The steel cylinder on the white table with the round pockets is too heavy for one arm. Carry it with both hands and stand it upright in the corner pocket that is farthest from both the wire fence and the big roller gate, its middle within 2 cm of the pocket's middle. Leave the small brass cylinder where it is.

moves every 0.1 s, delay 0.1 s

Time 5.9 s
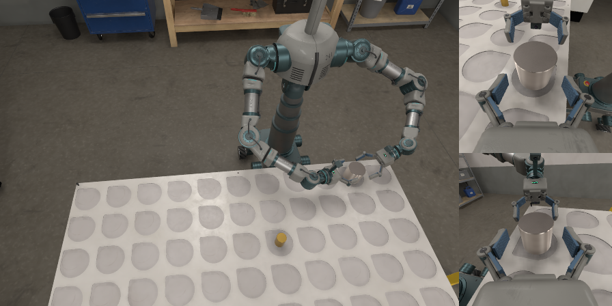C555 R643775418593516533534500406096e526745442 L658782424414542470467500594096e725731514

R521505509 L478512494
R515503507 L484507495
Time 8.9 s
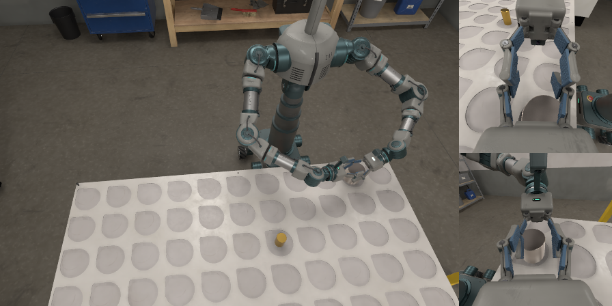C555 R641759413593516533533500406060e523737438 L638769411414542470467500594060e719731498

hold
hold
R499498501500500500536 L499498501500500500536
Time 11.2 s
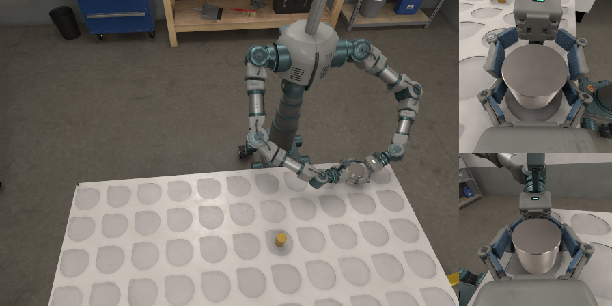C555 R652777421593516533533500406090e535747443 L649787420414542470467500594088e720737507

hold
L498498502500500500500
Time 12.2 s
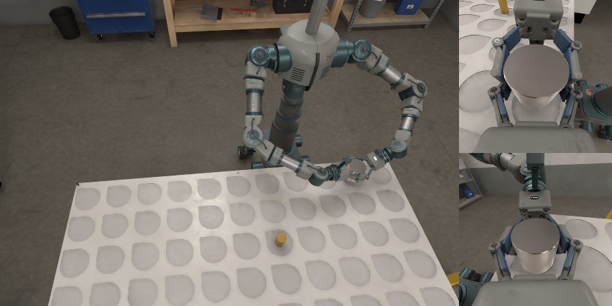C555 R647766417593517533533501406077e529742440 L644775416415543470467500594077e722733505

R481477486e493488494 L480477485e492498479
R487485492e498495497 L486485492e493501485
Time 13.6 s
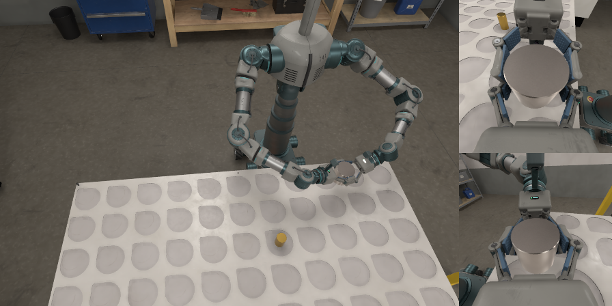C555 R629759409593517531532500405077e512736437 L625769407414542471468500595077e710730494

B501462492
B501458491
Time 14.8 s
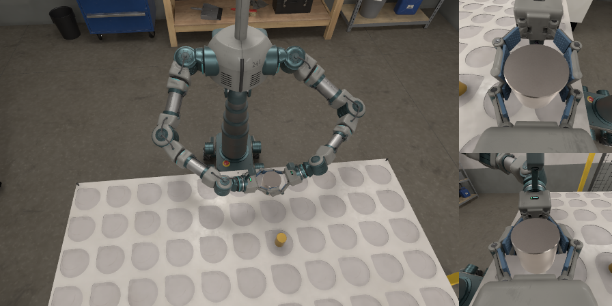C555 R546759395596517521522500402077e436736435 L543769394412542480478500598077e639730472

B502427485
B501426484
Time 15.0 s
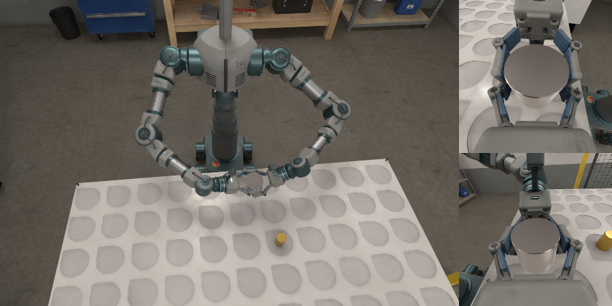C555 R523759393597517519519500402077e410736436 L519769392411543483481500598077e614730466

B501425484
B501425484
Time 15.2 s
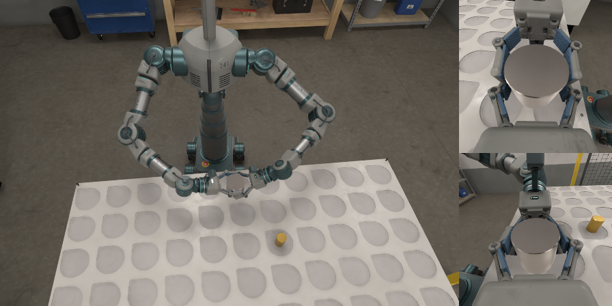C555 R508759392597517517517500401077e401736437 L505769391411542484482500598077e605730465

B501424484
B502425484
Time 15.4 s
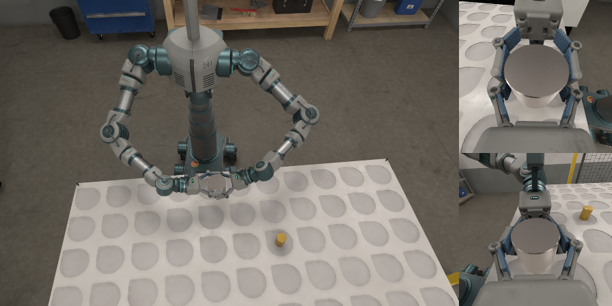C555 R484759391598517514514500401077e373736439 L481769391410542487485500599077e578730460

B502426485
B501427485
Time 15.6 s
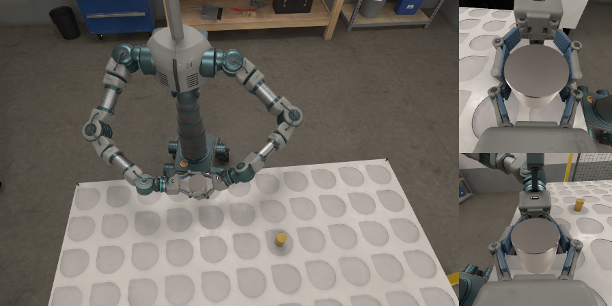C555 R469759391598517512512500401077e364736440 L466768390410543489487500599077e569730459

B501428485
B502430485
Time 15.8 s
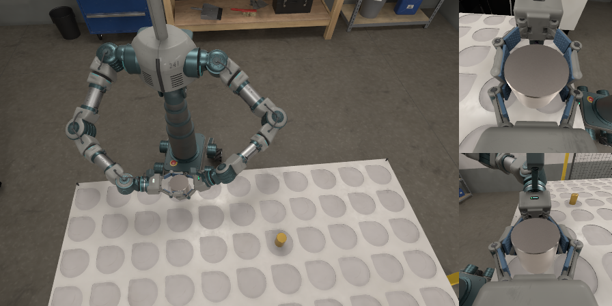C555 R446759391598517509510500400077e338736444 L443769390410542491490500600077e544730455

B502433486
B501435487
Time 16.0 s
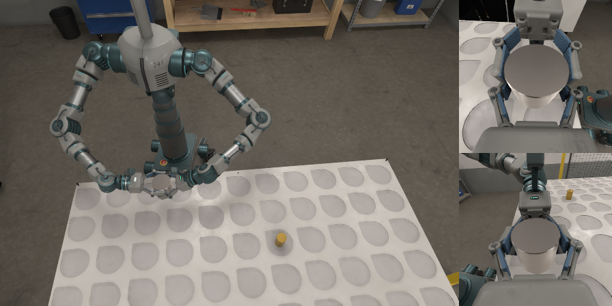C555 R428759391598517507507500400077e322736447 L425769391410543493492500600077e528730454

B501438487
B501441487
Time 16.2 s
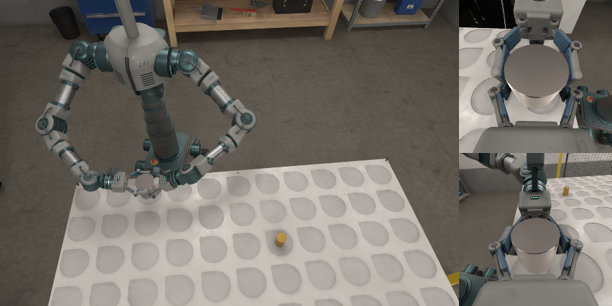C555 R412759392598517505505500400077e307736449 L409769392410542495494500600077e513730453

B501444488
B501447489
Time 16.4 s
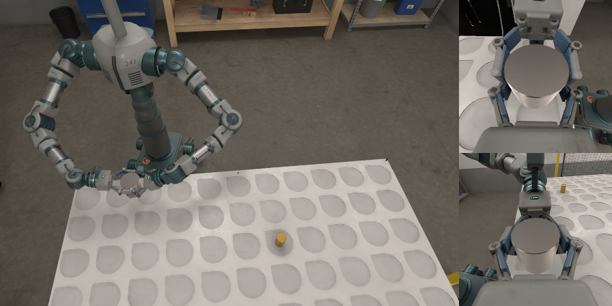C555 R401759393599517504504500400077e300736451 L398768392410542496496500600077e506730452

B501451490
B501455491
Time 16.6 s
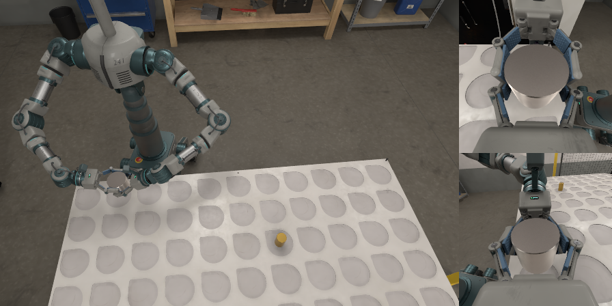C555 R388759394599517502502500400077e287736454 L384769394410543498497500600077e493730451

B501460491
B501465492
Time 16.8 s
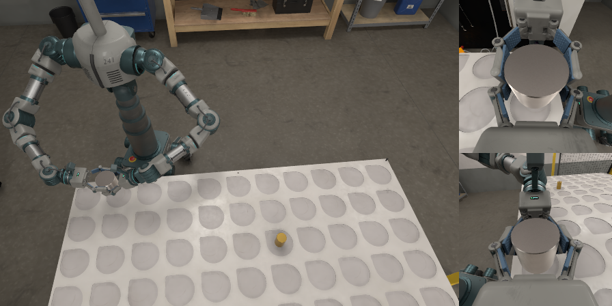C555 R374759395599517501501500400077e272736458 L370768395410543499499500600077e477730451

B501469494
B501473495
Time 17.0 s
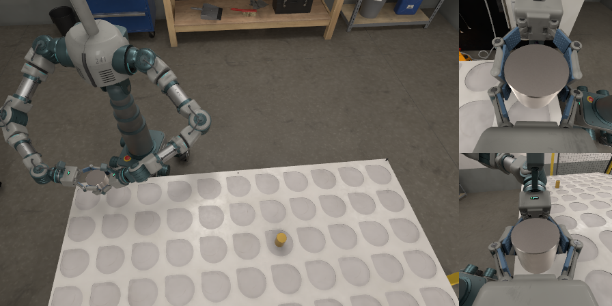C555 R366759396599517500500500400077e264736459 L362768396410543500500500600077e470730451

B501478495
B500483496
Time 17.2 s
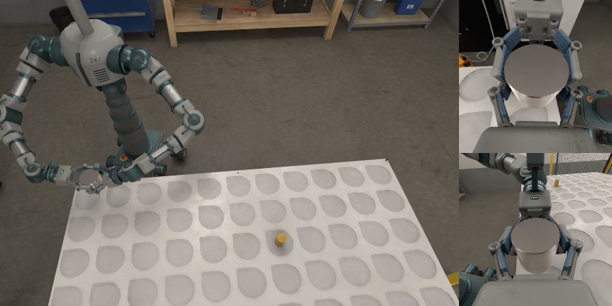C555 R361759396599517499499500400077e261736460 L358769396410543500500500600077e467730451

B500488497
B500494499
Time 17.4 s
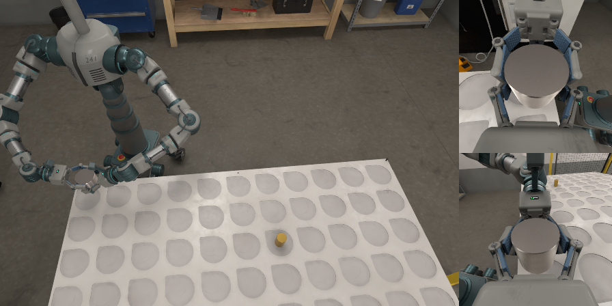C555 R357759397599516499499500400077e257736461 L353769397410543501501500600077e462730451

hold
hold
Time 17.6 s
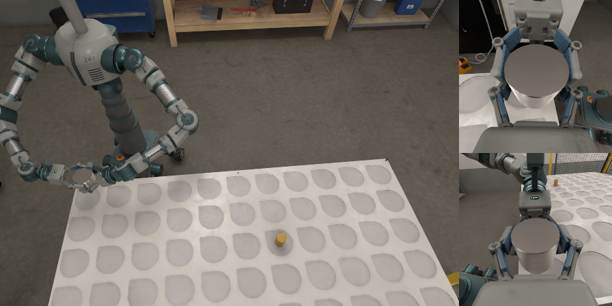C555 R356759397599516499499500400077e255736462 L352768397410543501501500600077e461730451

hold
hold
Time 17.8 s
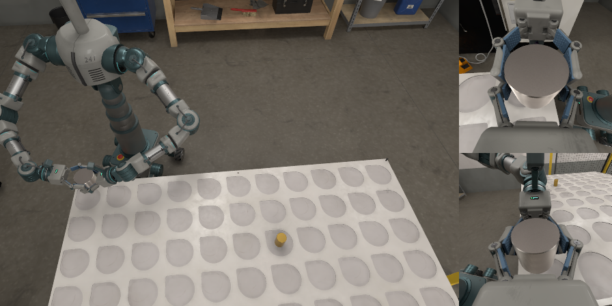C555 R357759397599517499499500400077e256736462 L353769397409542501501500600077e461730451

hold
hold
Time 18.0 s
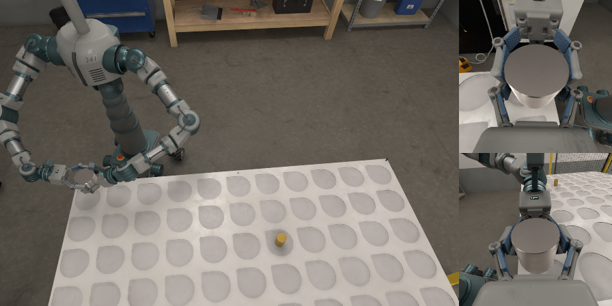C555 R357759397599517499499500400077e256736462 L354769397409542501501500600077e461730451

R490498495500500500500 L492496495
R484501487 L485500488
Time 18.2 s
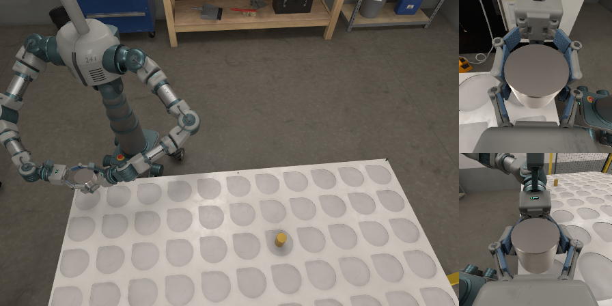C555 R357759397599517499499500400077e255736462 L353769397409542501501500600077e461730451

R482509484 L483507485
R485516486 L487515488
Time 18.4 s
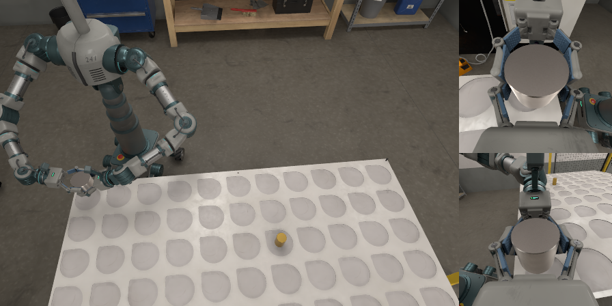C555 R353761393599517499499501400077e256736461 L349770393409542501501499600077e457732448

R490522493 L492521493
R495523499499500500500 L496523498
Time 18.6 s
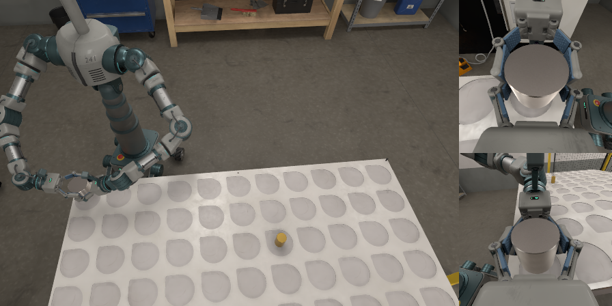C555 R350766390599517499499501400077e259737461 L346776390409542501501499600077e452735446

R498520502 L499520501
R499515503 L501514502
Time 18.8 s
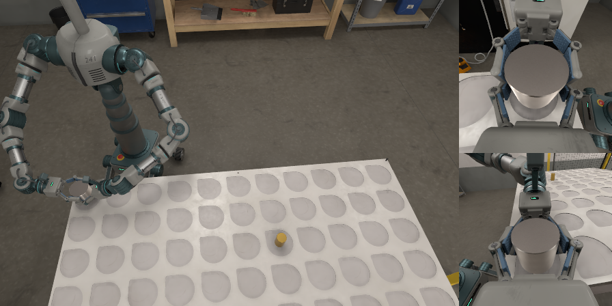C555 R349774389599516499499501400077e264741461 L346783389409541501501499600077e448740447

R499509503 L501508502
R499504504 L501503502
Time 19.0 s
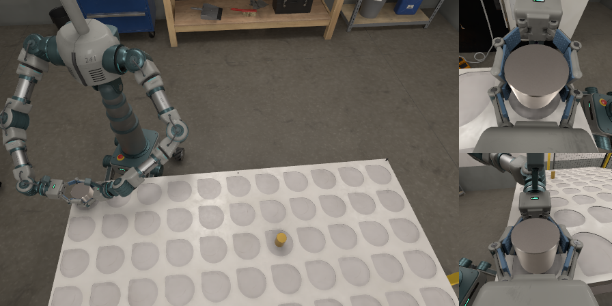C555 R349776389599516499499501400077e265742461 L346786389409541501501499600077e447741447

R499500504 L501499502
hold
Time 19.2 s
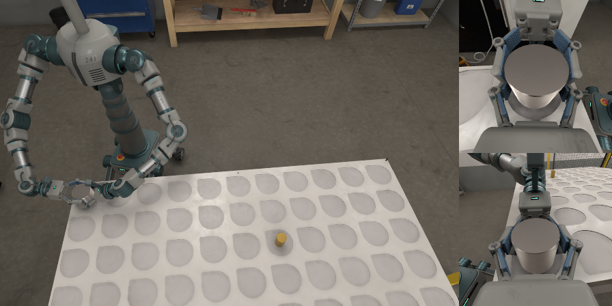C555 R349777389599516499499500400077e266742461 L346787389409541501501500600077e447742447

hold
R500499503500500501519 L500499502500500499519
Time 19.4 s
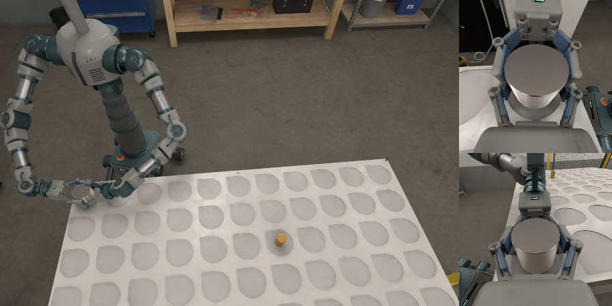C555 R349777389599516498498500400077e266743461 L346787389409542501501500600077e446742447

hold
hold
